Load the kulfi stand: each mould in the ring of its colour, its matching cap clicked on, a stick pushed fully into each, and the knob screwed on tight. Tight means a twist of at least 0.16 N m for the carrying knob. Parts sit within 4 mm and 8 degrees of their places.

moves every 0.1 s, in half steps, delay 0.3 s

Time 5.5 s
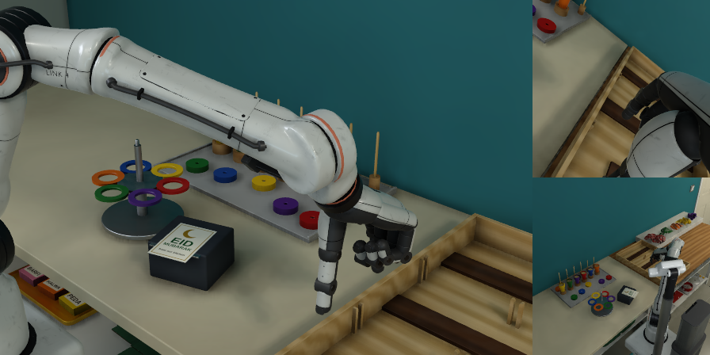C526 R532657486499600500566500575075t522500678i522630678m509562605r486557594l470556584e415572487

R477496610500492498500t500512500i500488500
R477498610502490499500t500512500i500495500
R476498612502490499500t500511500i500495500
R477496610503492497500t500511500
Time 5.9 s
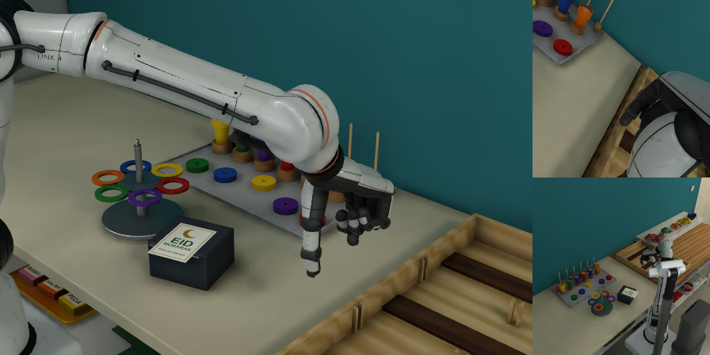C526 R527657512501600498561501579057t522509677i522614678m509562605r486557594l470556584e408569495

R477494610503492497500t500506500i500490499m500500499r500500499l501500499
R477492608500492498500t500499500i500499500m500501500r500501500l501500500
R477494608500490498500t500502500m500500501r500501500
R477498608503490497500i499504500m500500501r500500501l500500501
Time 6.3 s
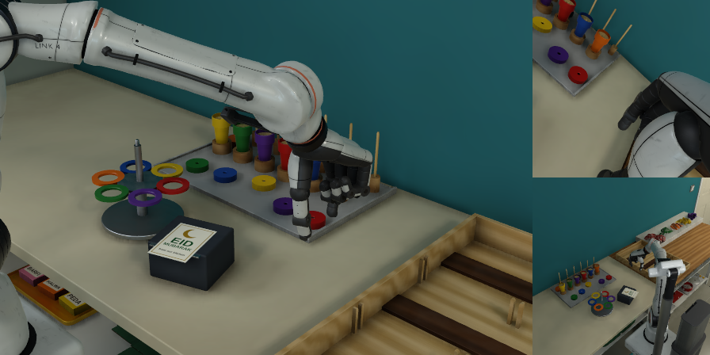C526 R522657537502600499555500583040t522523677i522607678m509562605r486557594l470556584e405569499

R476498612503492497500
R474494613503492497500
R473496609502492499500
R476500603502492499500r500500499
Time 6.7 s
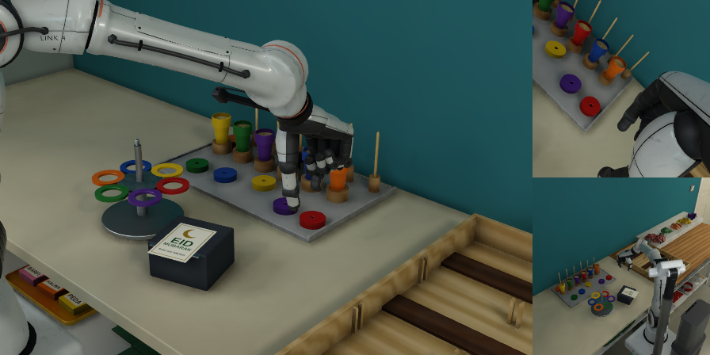C526 R517656561503600498549500587038t522525677i522607678m509562606r486557594l470556584e405569504

R477498608503490497500
R477496610503490497500
R475496609502492499500
R475498609502492499500
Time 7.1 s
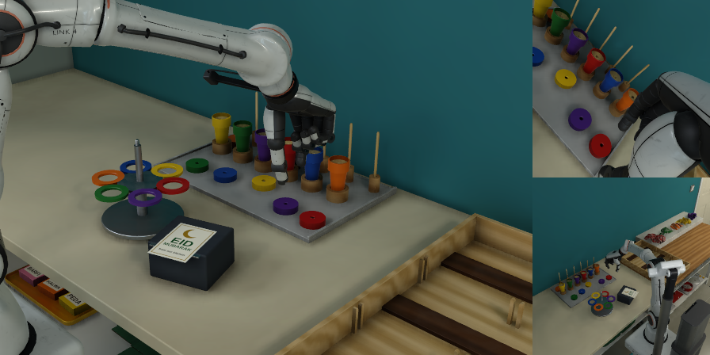C526 R513656582504600498545500589037t522526677i521607678m509562606r486557594l470556585e406570508

R477500610503492497500
R477500608503492497500
R476496605503490497500
R476494603503490497500
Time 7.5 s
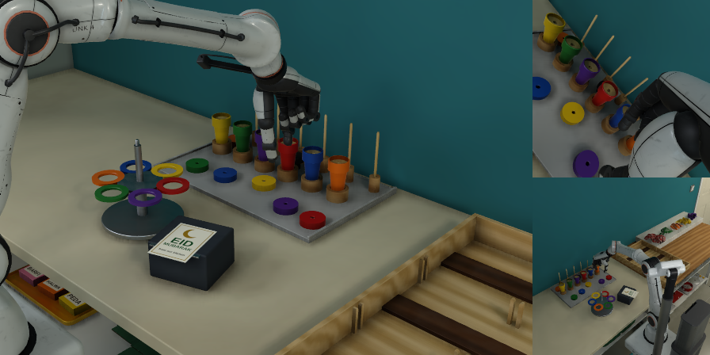C526 R507656607506600498538500592037t522526677i521607678m509562606r486557594l470556585e411572516

R476494603504492499500
R476496605504492499500
R478500594503492497500
R483504576503494497500
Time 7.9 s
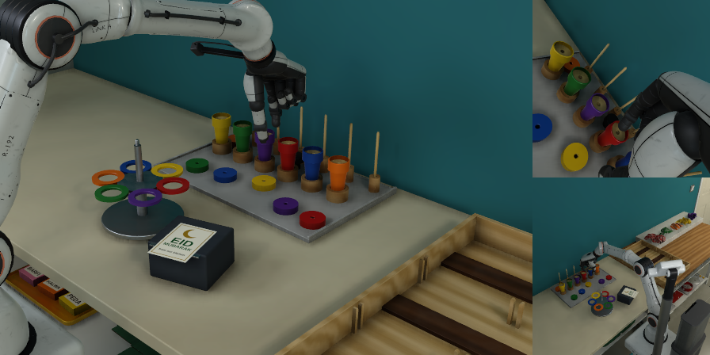C526 R501655634508600499531499595037t522526677i521607678m509562606r486557594l470556585e417579530

R492510548
R501518519
R503514503
R503504497502498500500
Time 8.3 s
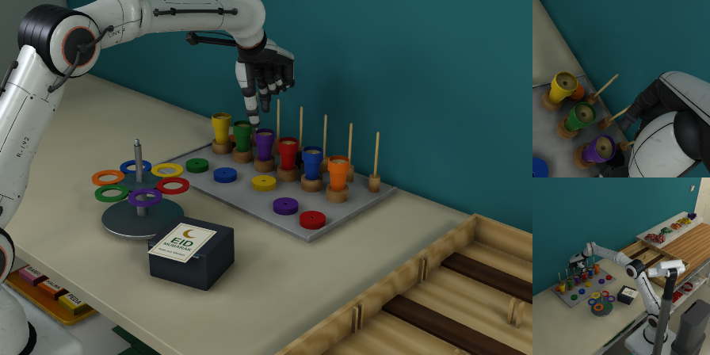C526 R497655652509600499527498596037t522526677i521607678m509562606r486557594l470556585e419585539

hold
hold
hold
R500498498
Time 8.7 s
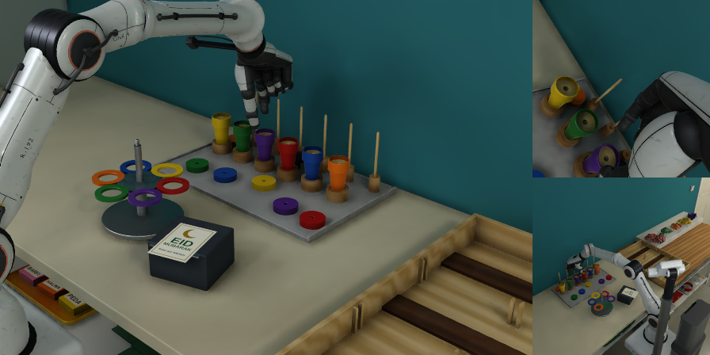C526 R497658654509600500525498597037t522526677i521607678m509562606r486557594l470556585e420586541

R502502499
R507510496
R510524492
R510540492
R508544494
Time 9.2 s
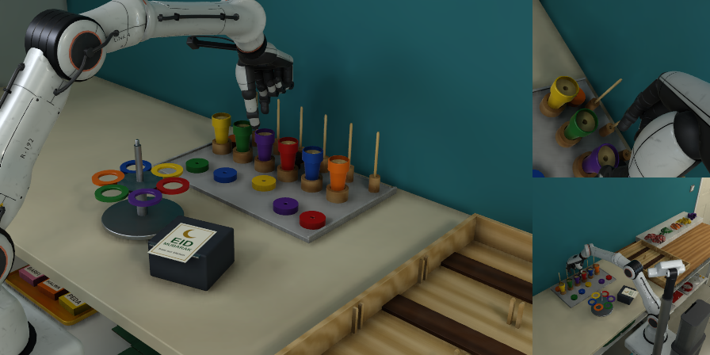C526 R498659655509600500525497597037t522526677i521607678m509562606r486557594l470556585e421587541

R503534495
R501520496
hold
R500500498500502500500
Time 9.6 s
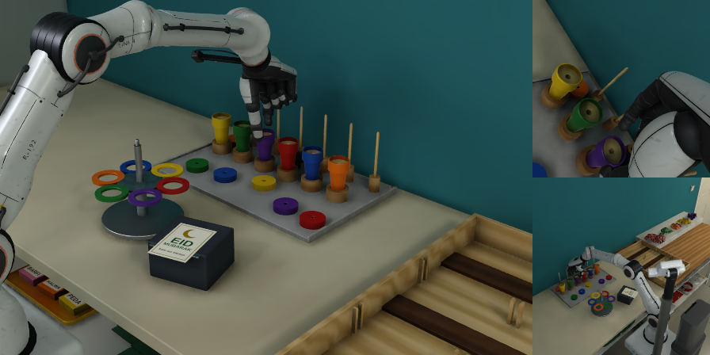C526 R500667654508600500525498597037t522526677i521607678m509562606r486557594l470556585e422588541

hold
R499498498
Rt500506500i500496500
Rt500511500i500490500
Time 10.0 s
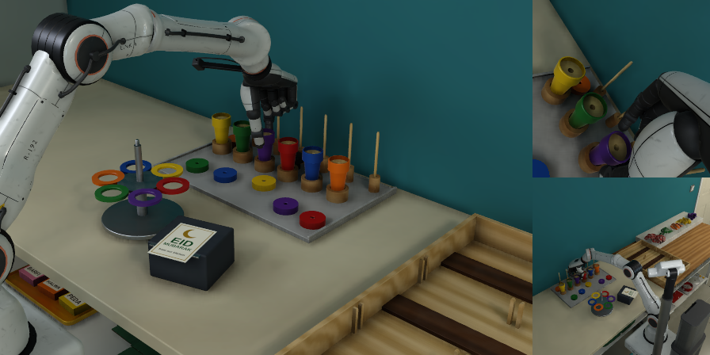C526 R500669653508600500526497597037t522526677i521607678m509562606r486557594l470556585e422588542

Rt499511500i500489500
Rt500502500i500498500m500500499
Rt500507499i501493499m500500497r500500497l500500498
Rt501513497i501487497m500499495r500500496l501500496
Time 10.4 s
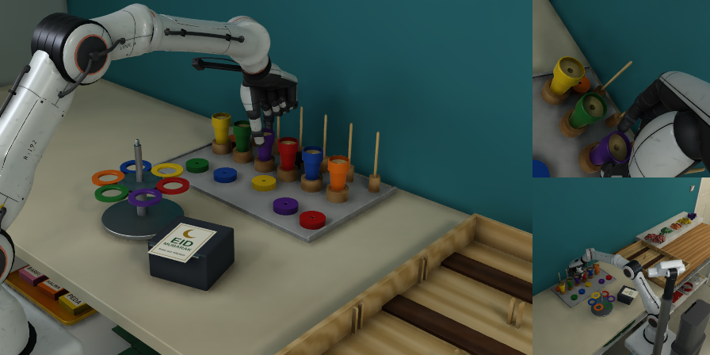C526 R500669653509600500526498596024t522535677i521599678m509562606r486557594l470556585e422588542

Rt501518496i502483496m500500495r500500496l501501496
Rm500500495r500500496l501501496
R499494498t501517496i502484496m500500495r500500496l501501496
R500486500m500500496r500501496
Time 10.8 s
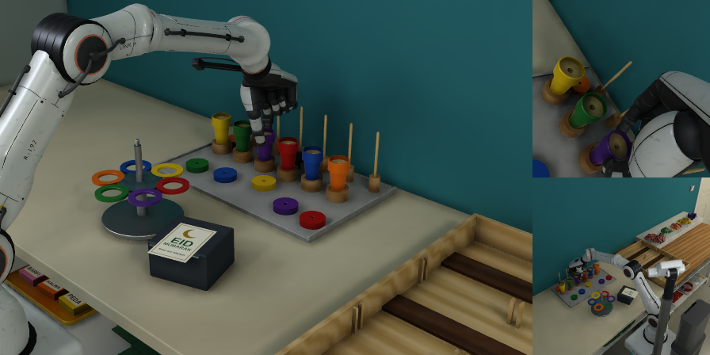C526 R500669653509600500526498596021t522537676i521597678m509561601r486557590l470556581e422588542

R500472500m500500496r500501496l500501497
R499460498m500500496r500501496l500501497
R499456498
R501464496m500501496r499501496l500501497
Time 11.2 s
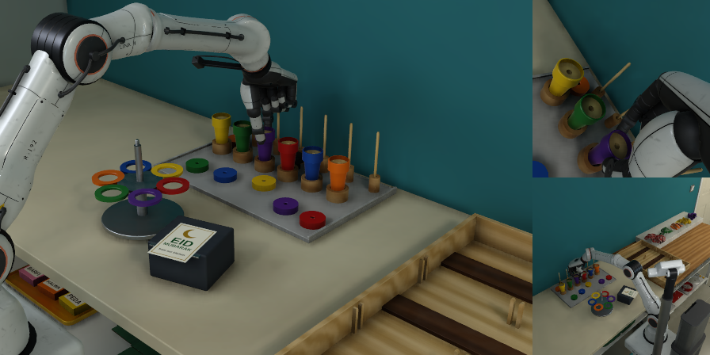C526 R500668654509600500526498596021t522537676i522597678m509561596r486557586l470557578e422588542

R501478496
R501488496
Rm500502498r500502499l500501499
hold
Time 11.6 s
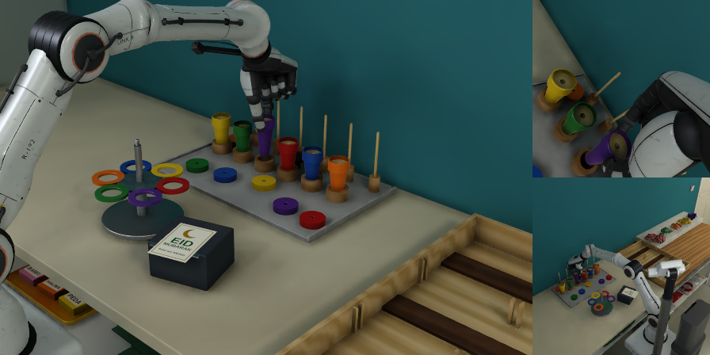C526 R500660653509600500526497596021t522537676i521597677m509562591r486558581l469559573e422587541

hold
Rr499502499
hold
R499496498
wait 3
R497488495
R492480490500498500500
